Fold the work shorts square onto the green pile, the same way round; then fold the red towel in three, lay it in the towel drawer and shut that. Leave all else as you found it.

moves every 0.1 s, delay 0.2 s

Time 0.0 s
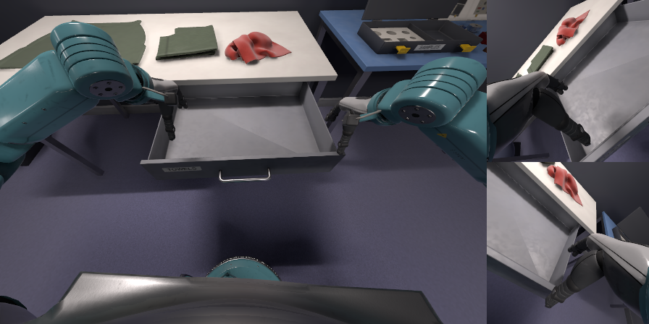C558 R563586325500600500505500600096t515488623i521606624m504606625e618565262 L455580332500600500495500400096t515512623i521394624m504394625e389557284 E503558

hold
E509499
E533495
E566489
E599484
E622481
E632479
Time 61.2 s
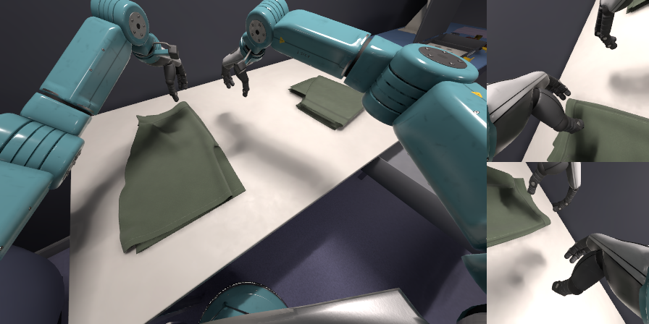C552 R495570381508598517430493571056t515511624i521582625m504583625e563533310 L448570377500600500491500400061t515490625i521414626m504414625e420548291 E492552

hold
B501497504
B505489516
B510478532
B515468547
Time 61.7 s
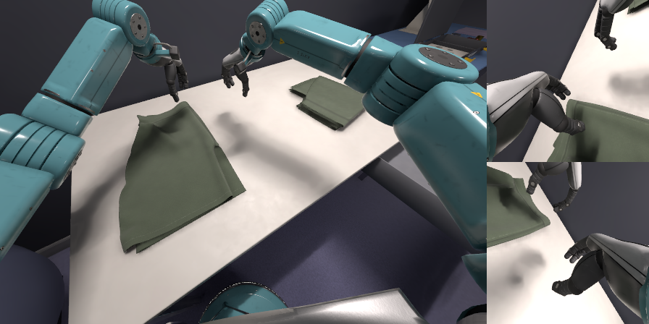C552 R495570381508598518430493571056t515511624i521582625m504583625e563533310 L449570377500600500491500400064t515493625i521413625m504413625e421549291 E492552

B519461558
B522457565
B523455568
B522456566
B520461559
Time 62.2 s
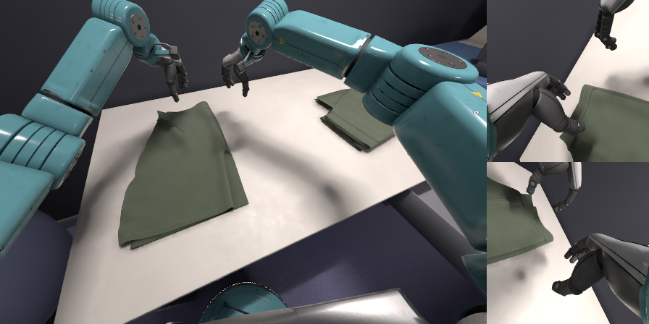C552 R495570381508598517430493571056t515511624i521582625m504583625e563533310 L448570377500600500491500400064t515493625i521413625m504413625e420549290 E492552

B516469548
B511478534
B505489518
hold
hold
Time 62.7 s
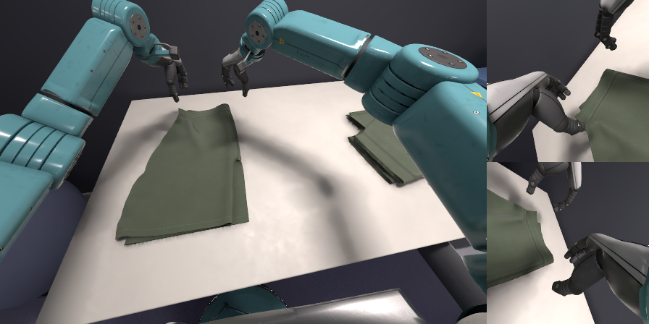C552 R495570381508598517430493571056t515511624i521582625m504583625e563533309 L448570377500600500491500400064t515493625i521413625m504413625e420549290 E492552

hold
hold
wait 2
R500501500 L500501500
R500506501e501505502 L500506501e503510502
R500511501e502510504 L500511501e505520504
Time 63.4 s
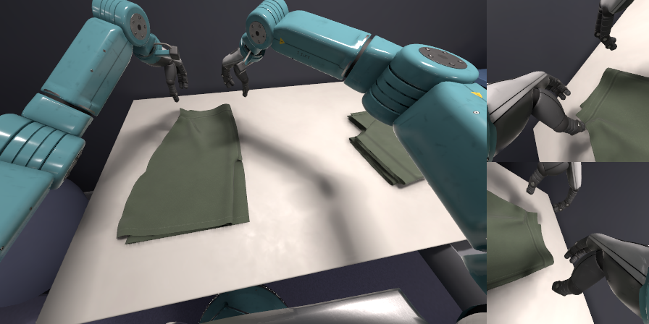C552 R495570381507598517430493571056t515511624i521582625m504583625e563533310 L449570377500600500491500400064t515493625i521413625m504413625e420549290 E492552

R500511501e503510504 L500512500e505522504
R500503500e503504502 Le503512503
R500498498
R500500499
R500503501 L500502500
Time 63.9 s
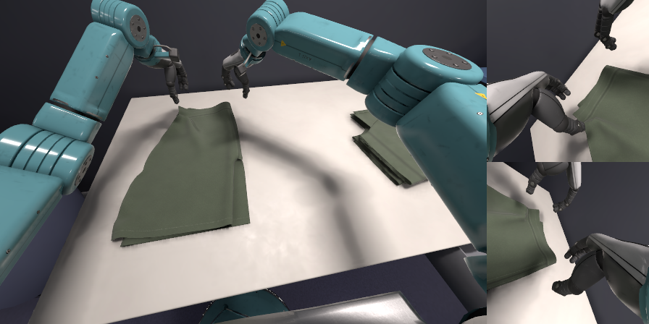C552 R495570379507598517430493571056t515511624i521582625m504583625e565533309 L449570375500600500491500400064t515493625i521413625m504413625e422552290 E492552

R500505501e501504502 L500504500e501506502
R500504500e502505502 L500505500e501508502
R501505500e502506502 L500505501e501508502
R500503500e502504502 L500504500e501507502
R500505499e501505502 L500504499e501508502
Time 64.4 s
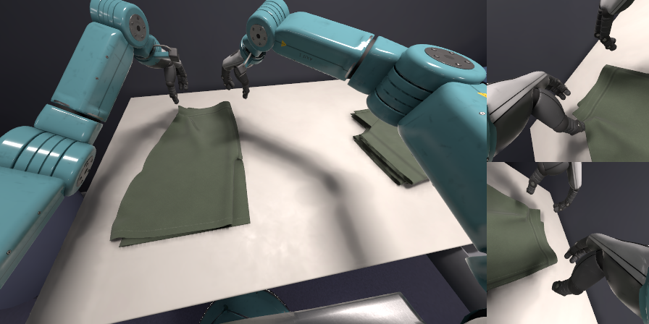C552 R495570378508598517430493571056t515511624i521582625m504583625e565533309 L449570374500600500491500400064t515493625i521413625m504413625e422554290 E492552

R500505500e501505502 L500505500e501508502
R500505500e501505502 L500505501e501508502
R500504500e501505502 L500505500e501508502
R500504500e501504502 L500504500e501507502
R500503500e501503502 L501503500e501506502
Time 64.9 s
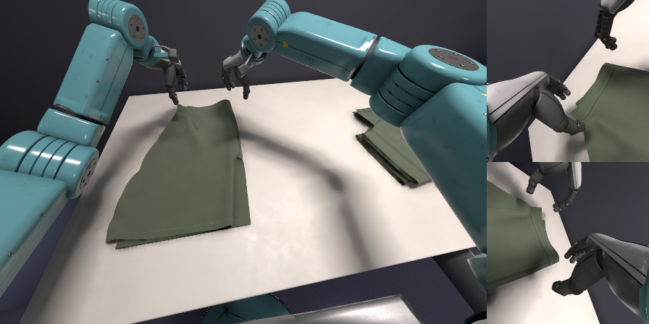C552 R495570377508598517430493571056t515511624i521582625m504583625e566533309 L449570373500600500491500400064t515493625i521413625m504413625e423555289 E492552

R500503500e501503501 L501503500e501505501
R500502500 Le500503501
hold
hold
hold
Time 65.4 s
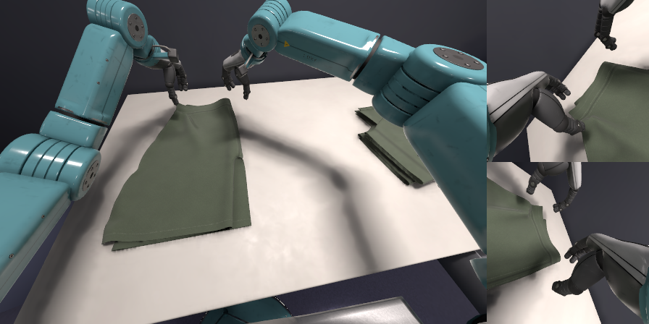C552 R495570376508598517430493571056t515511624i521582625m504583625e567533308 L449570372500600500491500400064t515493625i521413625m504413625e423556289 E492552

R497502503 L501503505499500500500t500499500i500501500m500501500
R493505507501500501500 L502506511498501500500t500495500i500504500m500502500
R490509511502500501500 L504509516498501500500t500500499i500501500m500501500
R489512513503500501500t500501500i500499500m500499500 L505511519497502500500t500493500i500505500m500503500
R489515512503500502500 L505514519497502501500t500499500i500502500
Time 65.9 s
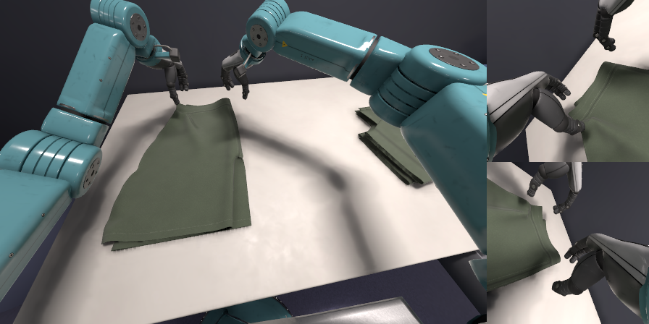C552 R494571378507598518430492571056t515511624i521582625m504583625e564534309 L450571375500600498490498400060t516490625i521416625m504414625e427552290 E492552

R490517511503500502500 L504517516497502501500t500495500i500504500
R493519507503500502500 L502519511497501501500t500489499i500507500m500504500
R496520504 L501519507498501500500t500499500i500501500m500501500
R499521501 L501520503499501500500t499504500i500498500m500501500
R500520501 L500520501
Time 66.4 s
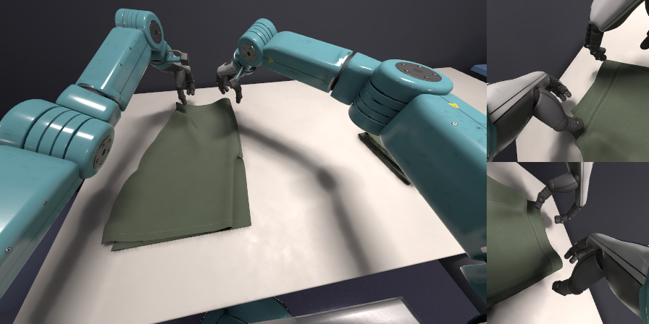C552 R489579383504597523430486571055t515512624i521582625m504582625e559539309 L452579382499600492488492401047t516482624i521422625m504418625e438542293 E492552

R500517500 L499518500t500503500e496507499
R500513500 L499513500e496505500
R500507499501500500500 L500507500e498502500
Le499502500
hold
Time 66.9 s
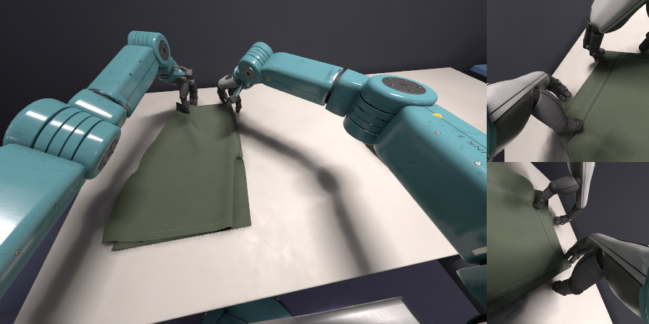C552 R489588384504597523430486570055t515512624i521582625m504582625e559543309 L452588383499600492487492401054t515487624i521419625m504418625e437545293 E492552

R500501501
hold
hold
hold
hold
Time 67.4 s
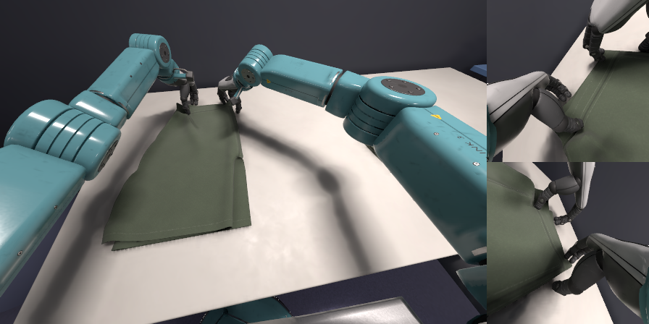C552 R489588384504597524430486570054t515512624i521582625m504582625e559543309 L452588383499600492487492401054t515487624i521419625m504418625e437545293 E492552

Rt500500501 L499501500
hold
R500501500
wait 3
R500503500 L500502500
R500505500t501499499 L500503500
L500503500
hold
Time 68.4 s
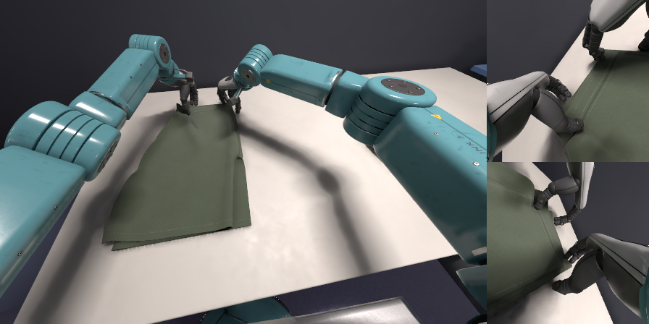C552 R488588384504597524430486570054t514513625i521582625m504582625e559543309 L452589383499600492487492401054t515487624i521419625m504418625e437545293 E492552

hold
R500504501t501502500i500498500m500497500 L499503499t500498500i500502500m500502500
R500503501t501505500i500497500m500499500 L499503498499500500500t500495500i500503500
Rt502514499i499491499m500496499 L499503498498500501500t501486498i500509499m500505499
Rt502519498i499489499m500495499 L499503498t502476496i500516498m500508499
R500502502t502524495i499485497m500491498 L499503497498500500500t502472493i500520497m500510498
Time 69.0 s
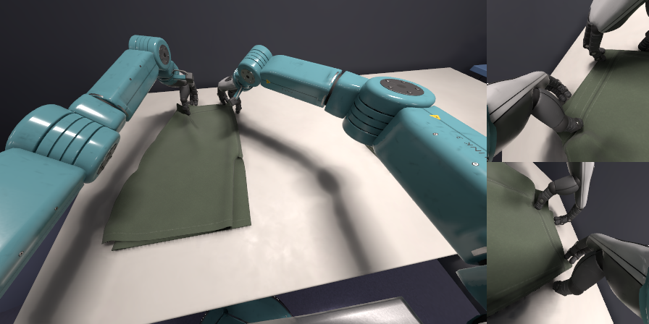C552 R488588384504597523430486570051t514514624i521579625m504580625e559543309 L452589383499600492487492401050t515485624i521420625m504420625e436546293 E492552

Rt502524493i500484496m500489498 L499502497498500500500t502477493i500516496m500510498
Rt501516495i500487497m500490498 L500501497t500488497i500510498m500508499
Rt501506499i500493499m500493500 L500500498499500500500t499498500i500503500m500505500
Rt500498502i500498501 L499501498498500500500t499503502i500500501m500502501
R499501501t499496503i500499501m500498501 L499501497t499504502i500500501m500501501
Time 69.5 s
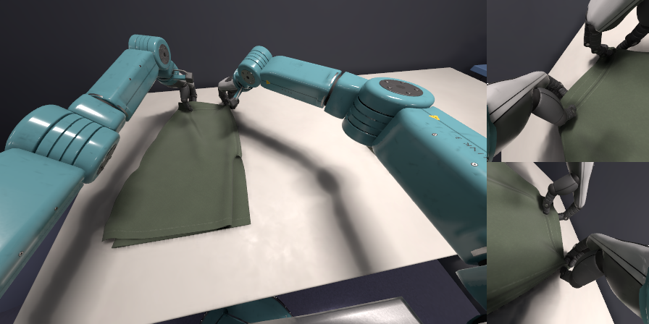C552 R488589384504597524430485570005t517544618i521560622m504567622e558543309 L451589381499599489487489401007t517459619i521439623m504433623e435547292 E492552

Rt499495503i500500501m500499501 L500501497498500501500t499506503i500499501
Rt499495502i500501501 L499502498t499511504i500496502m500500502
Rt500496502 L500502498t498512504
Rt500499501i500500501m500499501 L499502497t499507502i500499501m500501501
Rt500504499i500497499m500498500 L499503497499500500500t499499500i500501500
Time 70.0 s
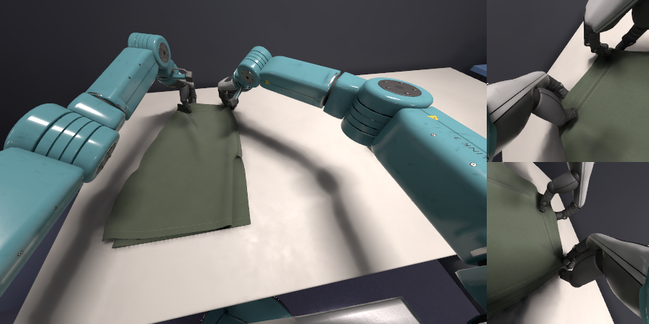C552 R488589384504597524430485570010t516537622i521561624m504564624e558544309 L451589380498599487487487402016t516466623i521436625m504434625e435546292 E492552

R500501501t501509497i500494498m500496499 L499503497t500490497i500506498m500504498
Rt501514495i500490497m500494498 L499503497t501483495i500511497m500506498
Rt501514495i500489497m501494498 L499502497t502478492i499514495m500508497
R499500501t502516493i499488495m501495498 L499502497t502480491i499513495m500507497
Rt502516493i499486495m500496499 L499502497t502481492i499513495m500506498
